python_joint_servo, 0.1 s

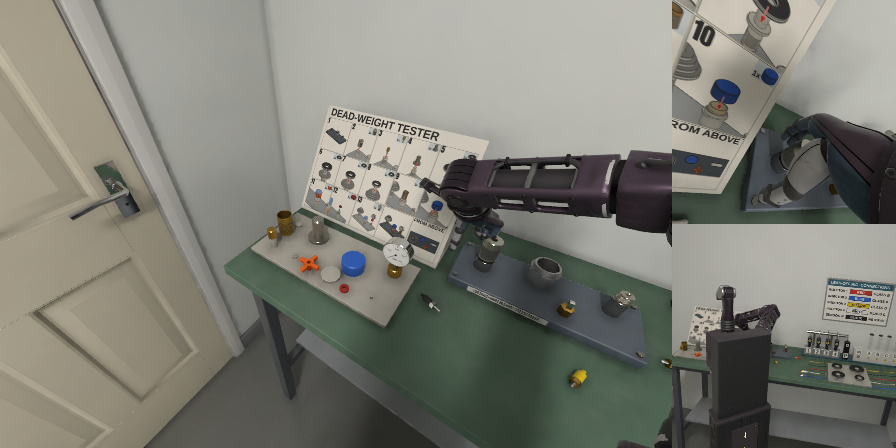R joints 117 48 -134 94 71 -79 114, 540 -349 95, 0 0 -100, 37 -93 0, 66, tips 13 0 104, 20 79 105, 6 79 106, -8 34 54, -18 33 49. Torso joints 654. Base. Head -7 40. Camera 136 -14 506, 76 -9 -64, -12 -99 0
arm.servo_j([2.040, 0.843, -2.332, 1.635, 1.235, -1.386, 1.990])
arm.gripper.move(0.066)
arm.move_thumb(0.013, 0.000, 0.104)
arm.move_index(0.020, 0.079, 0.105)
arm.move_middle(0.006, 0.079, 0.106)
arm.move_ring(-0.008, 0.034, 0.054)
arm.move_little(-0.018, 0.033, 0.049)
torso.move(0.654)
base.move(0.000, 0.000, 0.000)
head.move(-0.125, 0.690)

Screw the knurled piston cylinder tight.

arm.servo_j([2.046, 0.854, -2.334, 1.645, 1.230, -1.383, 1.980])
arm.move_thumb(0.013, 0.000, 0.105)
arm.move_index(0.019, 0.079, 0.105)
arm.move_middle(0.006, 0.080, 0.105)
arm.move_ring(-0.008, 0.034, 0.055)
